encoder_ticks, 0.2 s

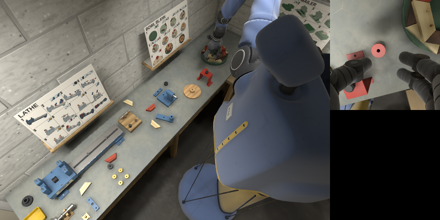R joints 21 124 -93 120 -15 -1 -126, 116 -821 1008, 5 -7 -100, -83 -56 0, 43, tips 0 -33 177, 15 32 178, -15 31 178. Torso joints 905. Base. Camera 370 380 2106, 4 -53 -84, -100 -8 0
2282,3454,991,3409,1873,2035,609,43,0,-33,177,15,32,178,-15,31,178,905,0,0,2048

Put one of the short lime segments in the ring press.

2286,3444,1034,3458,1836,1987,634,43,0,-34,177,15,31,178,-15,32,178,905,0,0,2048
